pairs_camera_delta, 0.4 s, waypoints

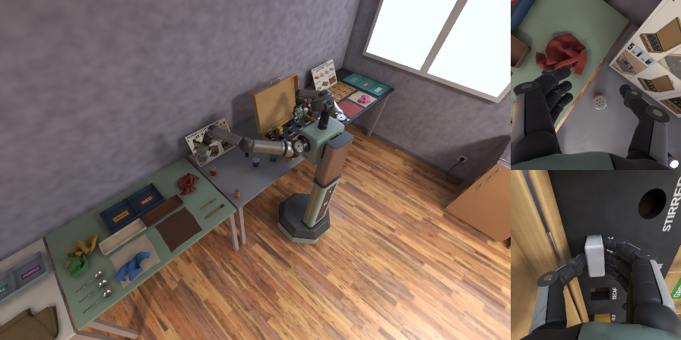R 436 -552 2499, 1 65 76, 67 56 -49, 21, tips 0 -20 144, 23 18 146, 0 19 146, -23 19 146. L -441 -130 1899, -44 47 76, 29 -73 62, 74, tips 0 47 145, 23 -45 146, 0 -45 146, -23 -45 146. Base. Camera 1618, -1 -65 -76

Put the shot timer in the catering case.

R: position x=+0 y=+0 z=+0 thumb thumb_x=+0 thumb_y=-1 thumb_z=+0 index index_x=+0 index_y=+1 index_z=+0 middle middle_x=+0 middle_y=+1 middle_z=+0 ring ring_x=+0 ring_y=+1 ring_z=+0 | L: position x=+0 y=+0 z=+0 rotation rx=+0.0 ry=+0.0 rz=+0.0 grip=+1 thumb thumb_x=+0 thumb_y=+0 thumb_z=+0 index index_x=+0 index_y=+0 index_z=+0 middle middle_x=+0 middle_y=+0 middle_z=+0 ring ring_x=+0 ring_y=+0 ring_z=+0 | base forward=+0 left=+0 turn_left=+0.0
